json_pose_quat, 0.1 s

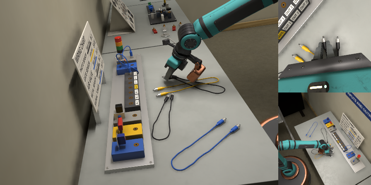R 555 -347 30, 30 -40 -87, -80 -60 0, 12. Camera 1004 703 627, -24 -83 -50, -93 35 -14
{"arm": {"position": [0.555, -0.347, 0.030], "rotation": [0.114, 0.865, -0.430, 0.231], "gripper": 0.012}}

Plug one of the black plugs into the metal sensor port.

{"arm": {"position": [0.555, -0.382, 0.062], "rotation": [0.092, 0.849, -0.466, 0.233], "gripper": 0.000}}
